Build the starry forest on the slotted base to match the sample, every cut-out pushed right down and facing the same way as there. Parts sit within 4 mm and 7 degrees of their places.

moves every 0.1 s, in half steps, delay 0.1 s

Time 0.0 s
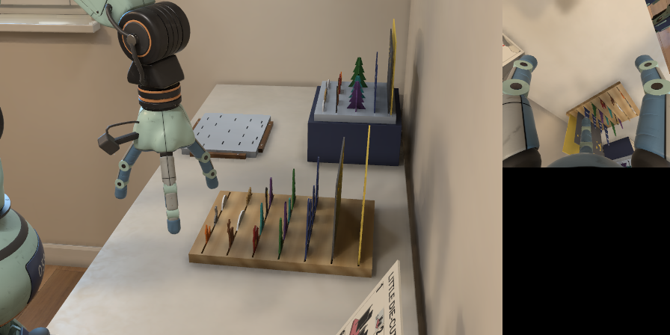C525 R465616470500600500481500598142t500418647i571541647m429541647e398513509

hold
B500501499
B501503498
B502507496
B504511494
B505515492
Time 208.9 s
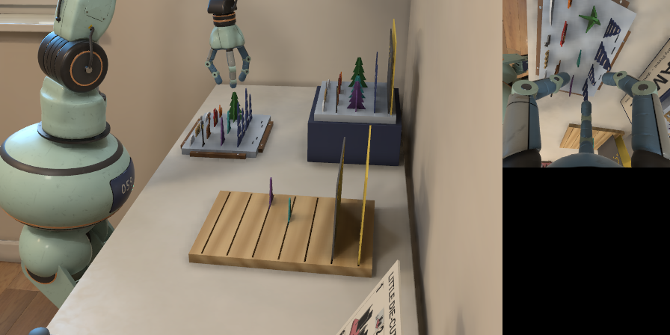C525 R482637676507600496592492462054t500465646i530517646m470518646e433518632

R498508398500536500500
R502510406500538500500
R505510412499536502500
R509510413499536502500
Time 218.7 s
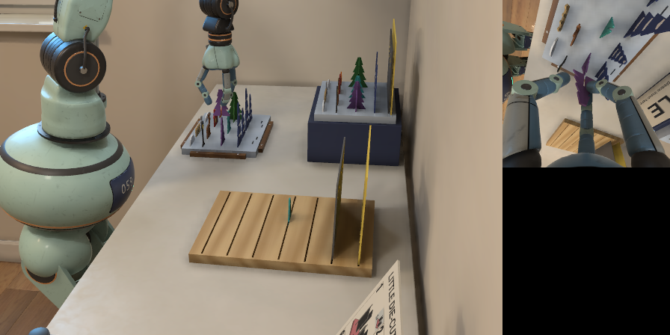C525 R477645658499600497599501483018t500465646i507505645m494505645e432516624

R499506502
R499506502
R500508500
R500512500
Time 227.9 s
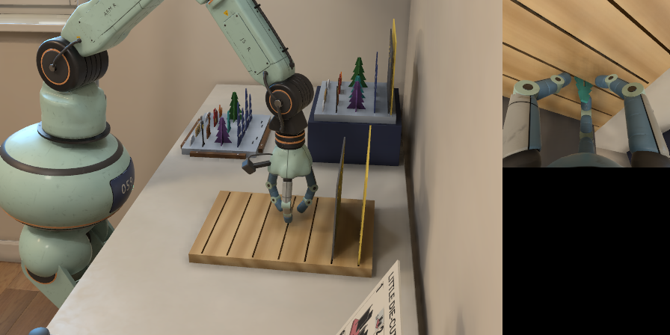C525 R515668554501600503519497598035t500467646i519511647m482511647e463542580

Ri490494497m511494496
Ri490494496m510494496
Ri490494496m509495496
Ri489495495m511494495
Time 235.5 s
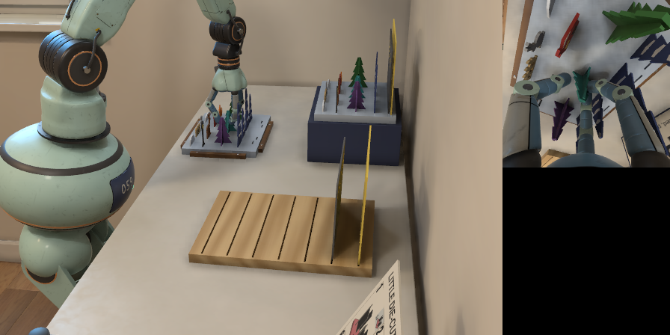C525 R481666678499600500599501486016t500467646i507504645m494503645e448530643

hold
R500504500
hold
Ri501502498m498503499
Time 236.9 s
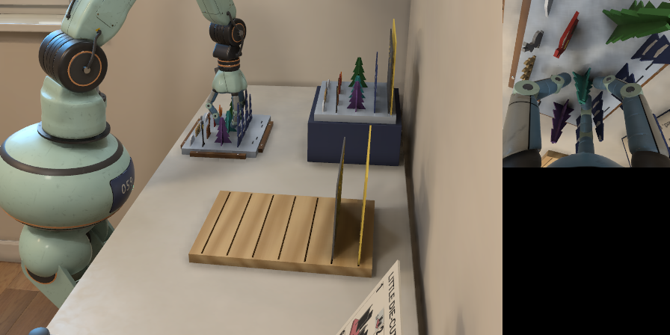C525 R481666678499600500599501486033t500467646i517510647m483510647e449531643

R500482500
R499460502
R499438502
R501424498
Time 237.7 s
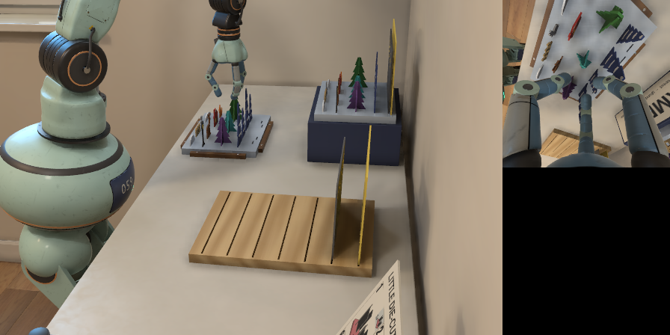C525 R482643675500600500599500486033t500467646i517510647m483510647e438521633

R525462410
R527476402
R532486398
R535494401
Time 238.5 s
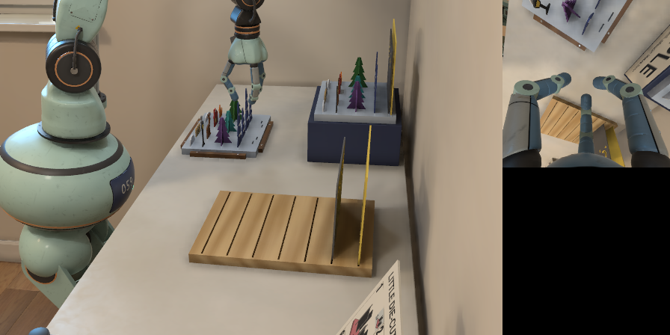C525 R495634633499600501599501485033t500467646i517510647m483510647e432515615

R542494399
R544494398
R544494400
R543492402497502500500
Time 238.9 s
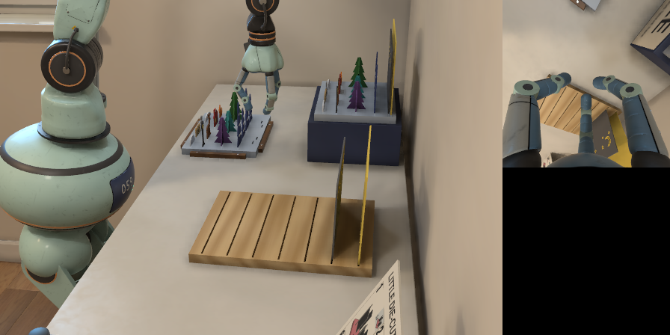C525 R504632610500600501599501484033t500467646i517510647m483510647e435516609

R543494402
R543494408
R546494407498502499500
R551494404
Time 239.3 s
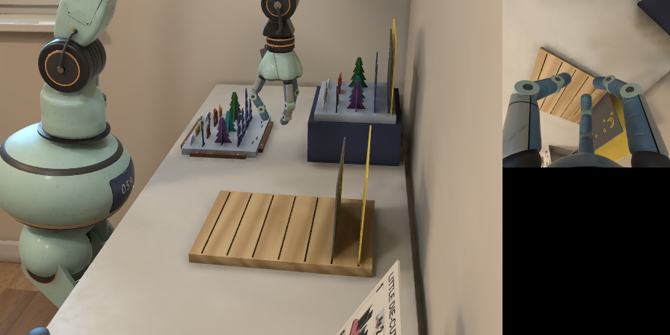C525 R513630589499600501599501483033t500467646i517510647m483510647e441519603

R551494407
R551494407
R550496406
R550496406498502499500
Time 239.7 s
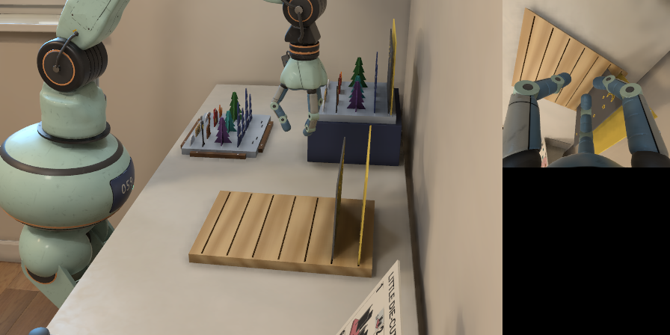C525 R524629568500600501598501483033t500467646i517510647m483510647e450526595

R550496408
R549498416
R542498430
R534498442
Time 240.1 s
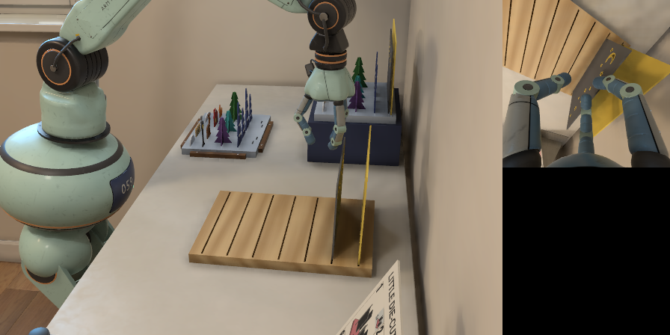C525 R535628549500600501598501482033t500467646i517510647m483510647e459537585

R523504459
R514508472
R506506487
R503502497
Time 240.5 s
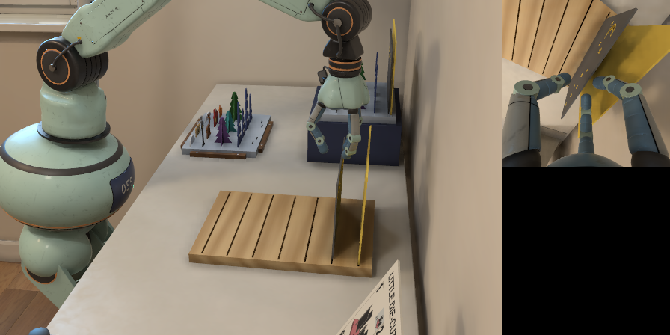C525 R539629541500600501598500482033t500467646i517510647m483510647e464545579

hold
hold
R500512500t500511500
R503526500497502500500
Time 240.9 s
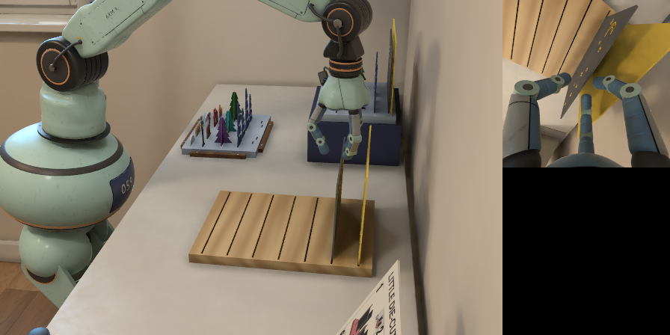C525 R539629540500600500598500482032t500467646i517510647m483510647e464545579

R503538500
R502544501t500503498i492495496m508495496
R502548501t500503500i501500500m499500500
R499544502t500505498i494497497m505497497
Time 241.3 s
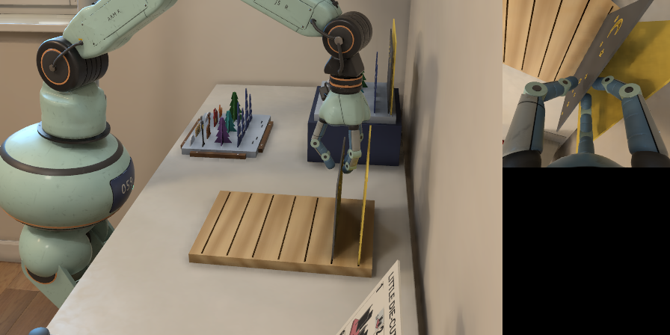C525 R540638540500600499598500481020t500478645i514508645m487508645e466547578

R499536502t500510496i489494494m511494494
R500524500t500500501i503502501m497502501
R496512502
R493504502i509505504m491505504
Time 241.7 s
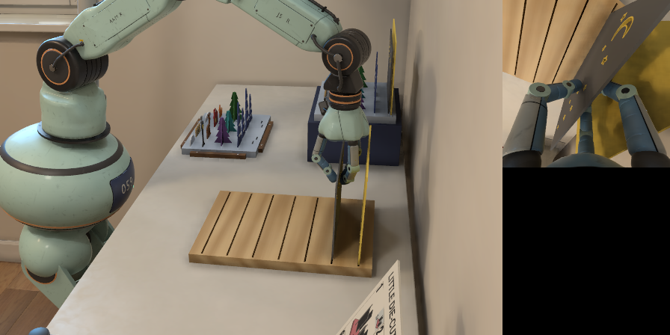C525 R540645541500600499598500481012t500483645i511507644m489506644e468550578

hold
hold
hold
Rt500505500i497498500m504498500
hold
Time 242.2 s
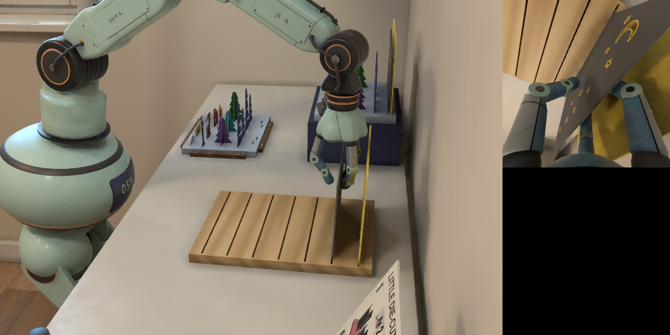C525 R539645541500600499598500481023t500480646i517510646m483510646e467549578

Rt500505500i496498500m504498500
Rt500505500i496498500m504498500
Rt500504500i496498500m504498500
Rt500505500i496498500m504498500
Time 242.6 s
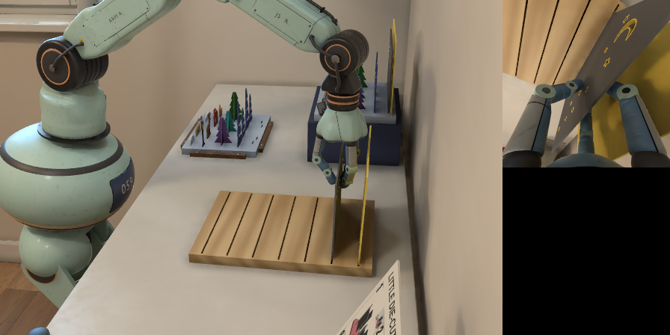C525 R539645541500600499598500481011t500487646i512507646m488507646e467549578

Rt500505500i496498500m504498500
Rt500499500i496497500m504497500
R500496500t500499500i500499500m505496500
R501490498m505496499
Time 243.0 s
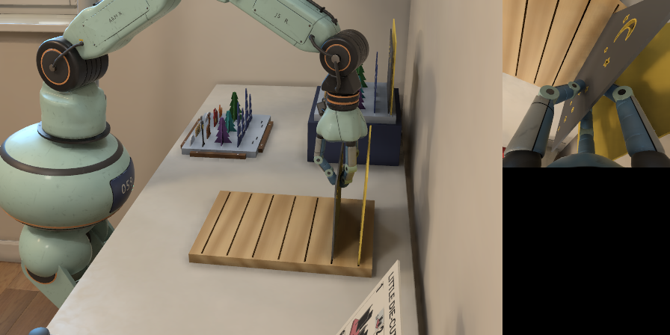C525 R539645541500600499598500481005t500489647i509506647m492506647e467549578

R500484497t500507497i493496496m506496496
R498480499t500517491i481489488m516490487
R497476500t500525485i472484478m525484477
R497476500t500525484i472483476m527483475
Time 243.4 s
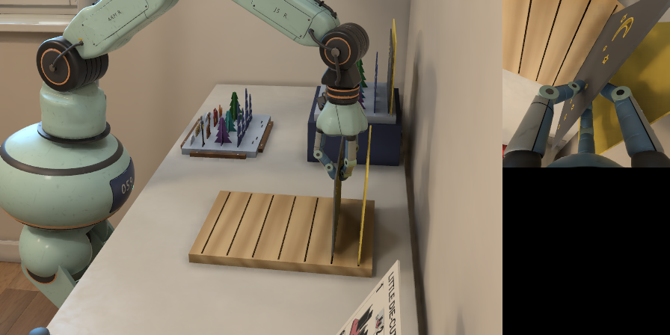C525 R539641541500600499598500481000t500490647i506504645m495504646e466548578

R500482500t500525484
hold
hold
Rt500524484
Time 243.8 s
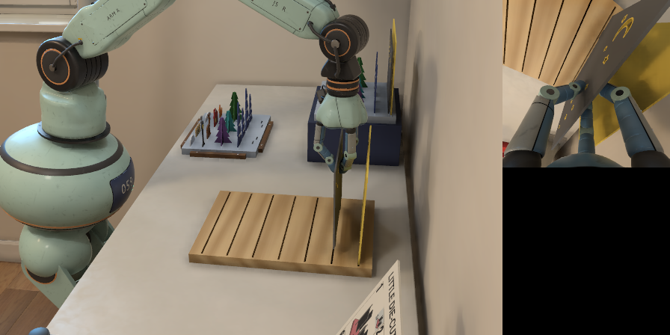C525 R539638541500600499598500481000t500491646i505504645m495504645e466547578

hold
R497490503
R495476509
R491468526
R484470547
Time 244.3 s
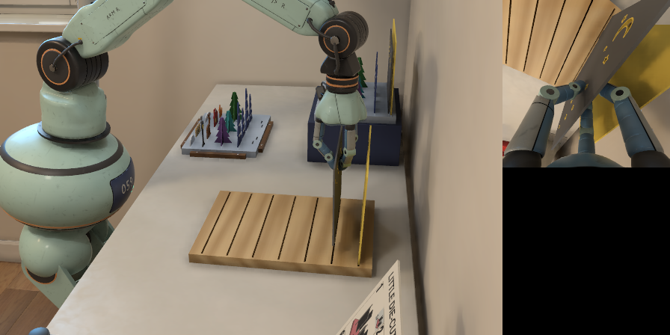C525 R538636541500600499598500481000t500491646i505504645m495504645e465545579

R475478568
R468486586
R466492595
R465494599
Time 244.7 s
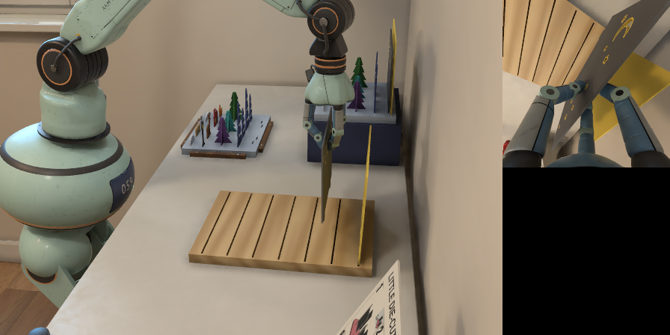C525 R533631555500600499598500481000t500491646i505504645m495504645e459535587

R466496597
R466498597
R469500600503498503500
R472498603
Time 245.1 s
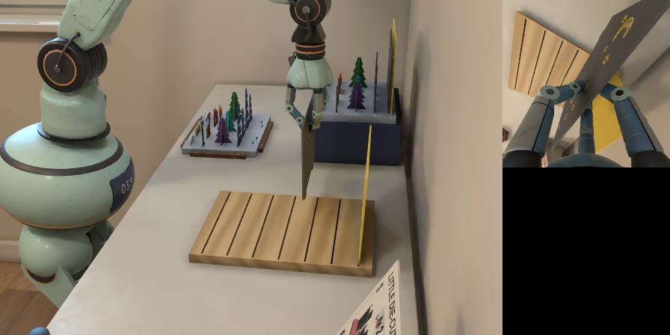C525 R526630577500600499598499481000t500491646i505504645m495504645e451527597

R476498604
R476500604
R476502601
R479500604
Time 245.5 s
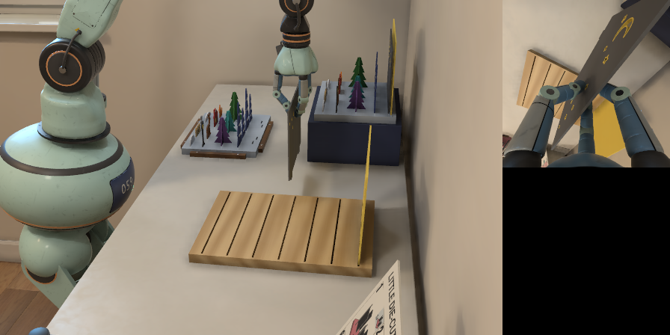C525 R520630600499600499598500482000t500491646i505504645m495504645e446522605

R479498604
R479496606503500500500
R481496605
R481496605
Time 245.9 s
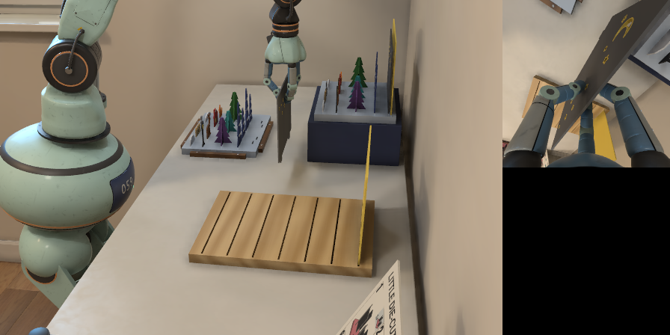C525 R516630623500600499598500482000t500491646i505504645m495504645e443520613

R481496605503500503500
R484496605
R485498606
R486498602
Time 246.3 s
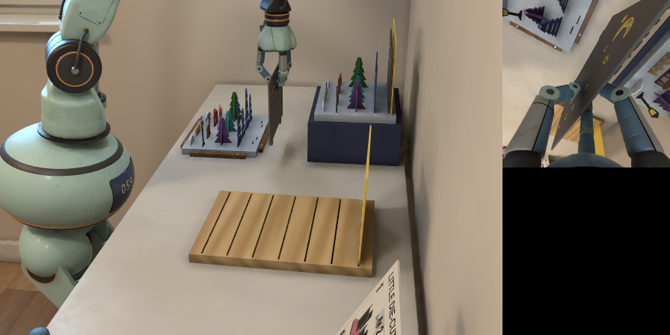C525 R511629646499600500598501481000t500491646i505504645m495504645e443521620

R488502593
R491510584
R492522567
R493534544
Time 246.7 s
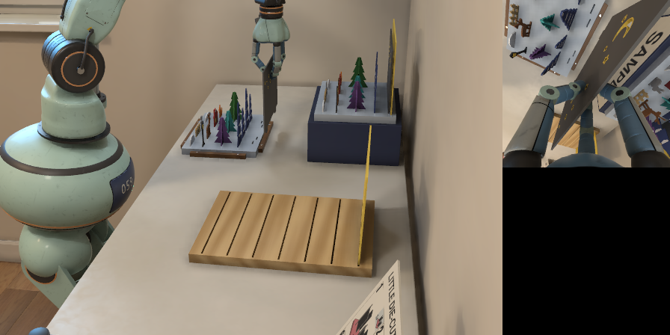C525 R509630667499600500598501481000t500491646i505504645m495504645e445524629

R485534527
R471526515
R462518510
R466512505
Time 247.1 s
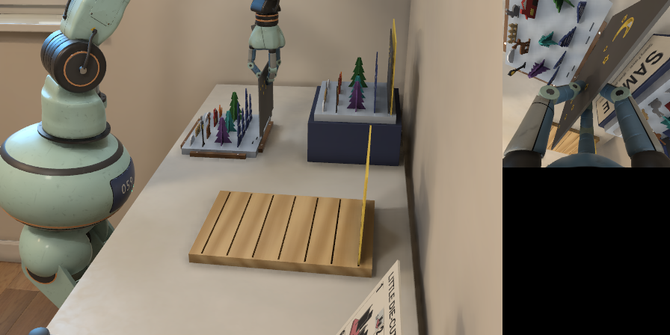C525 R505637674499600501598502481000t500491646i505504645m495504645e447526633

R479510503
R487508502
R493504502
hold
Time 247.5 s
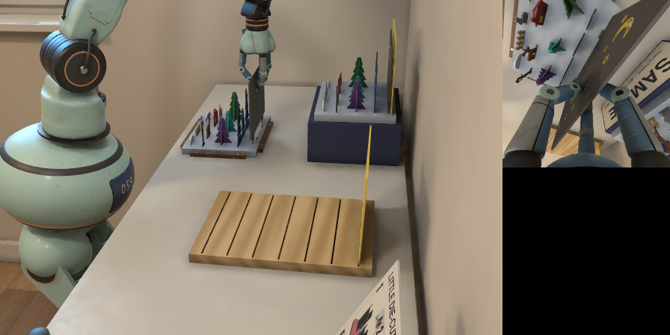C525 R500639676499600501598501481000t500491646i505504645m495504645e445525633

hold
hold
R500504500
R500506500
R502506501
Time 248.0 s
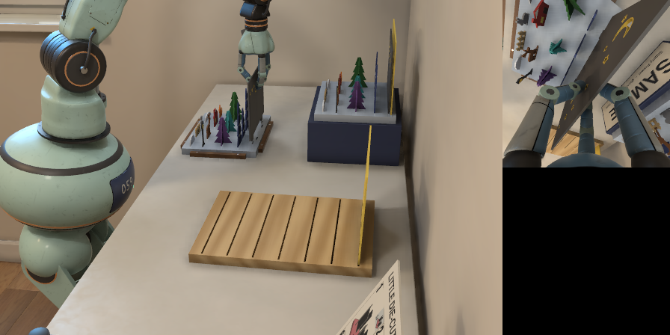C525 R499640676499600501598501482000t500491646i505504645m495504645e445525633

R502506501
R500508500
R500510500
R500508500
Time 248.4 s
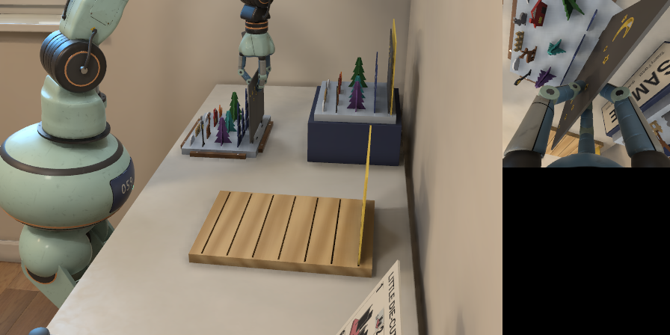C525 R500641676499600501598502482000t500491646i505504645m495504645e446525634

hold
hold
hold
R501504498
R501508498
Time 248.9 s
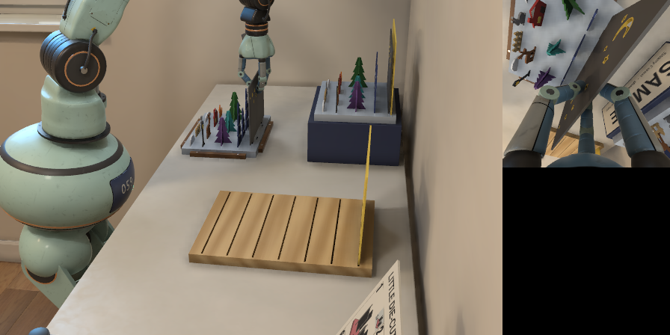C525 R500642676499600501598502482000t500491646i505504645m495504645e446526634

R500510500
R499508502
hold
R498502499
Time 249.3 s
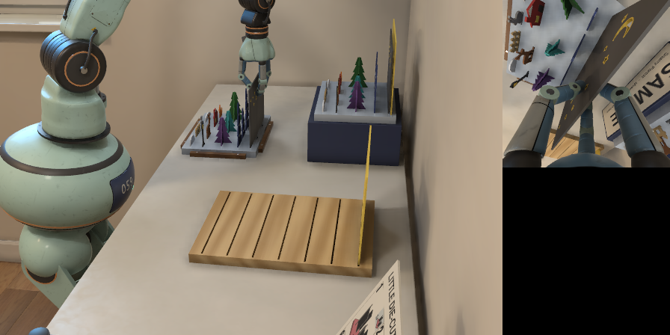C525 R500644676499600501598502482000t500491646i505504645m495504645e447526635

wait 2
Rt500513493i485491490m515491490
R500500500t500499500i499500500m501500500
R500498500t500498500i502501500m498501500
R500496500t500496500i503502500m497502500
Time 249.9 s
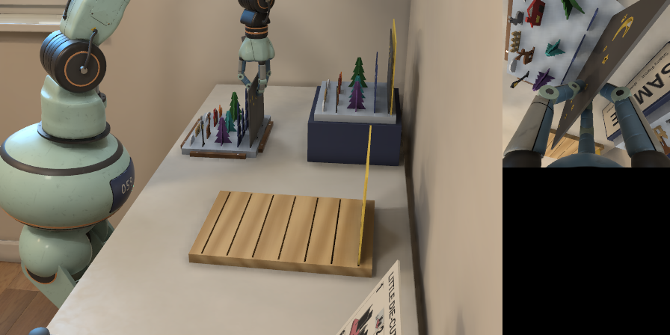C525 R500644676499600501598502482002t500489647i507505646m494505646e447526635

R500480500t500491500i508504500m491505500
R500460500t500490499i508504500m491504500
R498440499t500495500i507503501
R500430494m495502501
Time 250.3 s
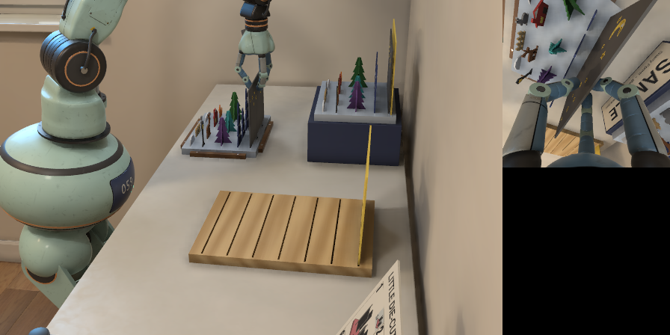C525 R500638676499600501598501482020t500480646i514509646m486509646e445525633

R507436477500508500500
R515446458500516500500i501501500
R526460433499528502500m499500500
R533474410499540502500
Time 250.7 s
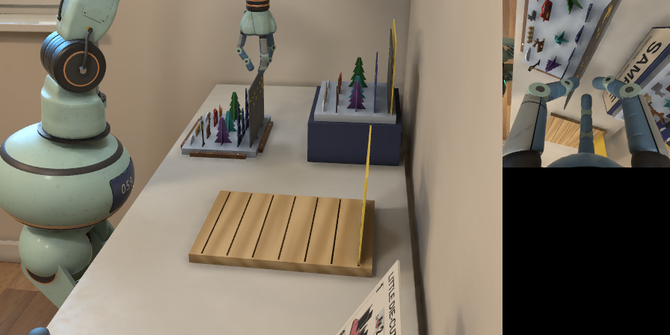C525 R502624669499600501596501473024t500480647i516510646m483510647e439520628

R537486399499550502500i501500500
R535492401498556499500
R534494408498558499500
R532494417497556500500
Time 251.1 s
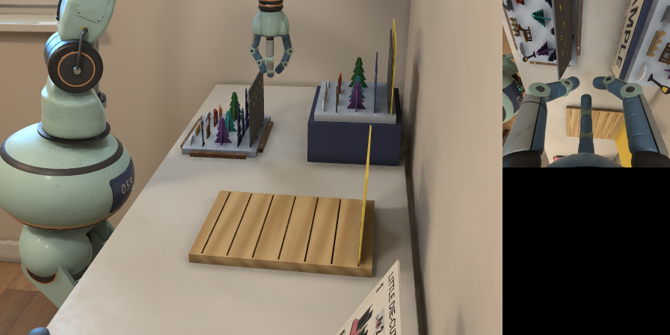C525 R509621648499600502579502439024t500480647i517510646m483510647e438518620

R532494420497558500500
R531496424498558499500
R529498427498556499500
R527500429498556499500
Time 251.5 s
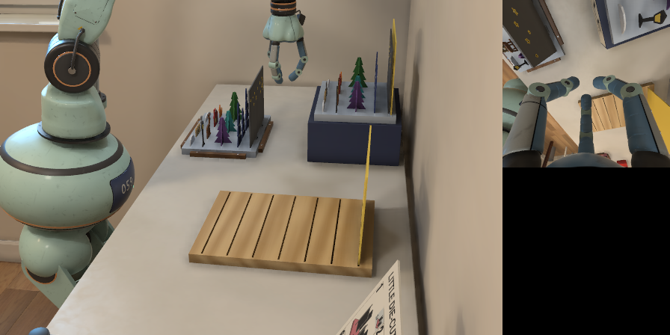C525 R516620630500600502545502411024t500480647i517510646m483510647e440519615

R526498430497558500500
R526498430499558502500
R526498433500556500500
R525496432498556499500
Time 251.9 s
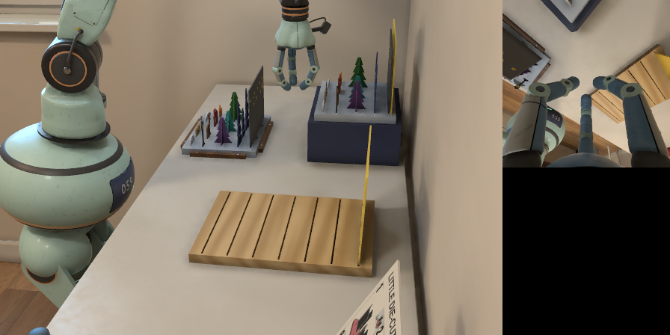C525 R522620615500600502503502400024t500480647i517510646m483510647e443520610

R522496432498556499500
R522496432498556499500
R525496432497558500500
R526498433499558502500
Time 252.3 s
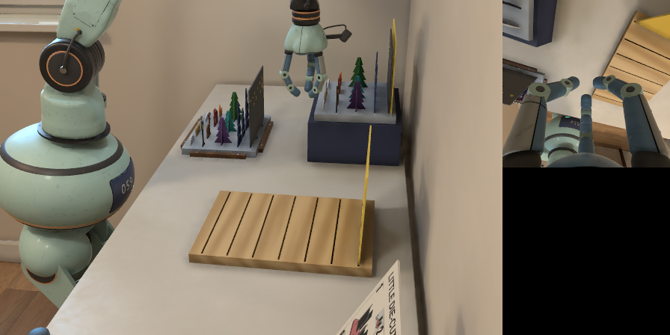C525 R527619599501600501460501408024t500480647i517510646m483510647e446522606

R526498433500556500500
R528496431498556499500
R529494430497556500500
R530498426499556502500
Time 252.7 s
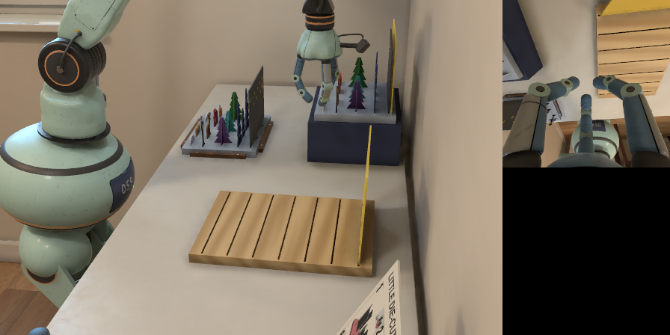C525 R533618584500600501424501435024t500480647i517510646m483510647e451526600

R530498423500556500500
R531496418498558499500
R533494413498558499500
R536496407498556499500
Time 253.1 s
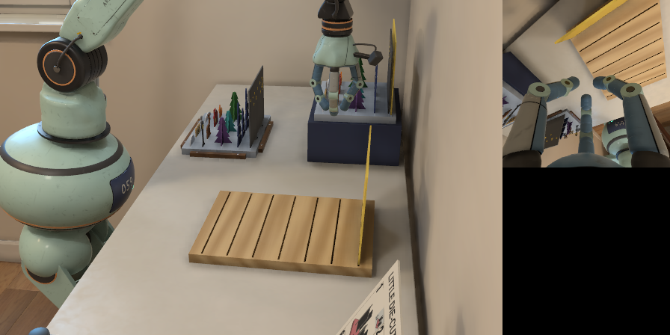C525 R540617567500600500404500473024t500480647i517510646m483510647e458533593

R536498404500552500500
R532500408500546500500
R527512423497534500500
R521524442497524500500
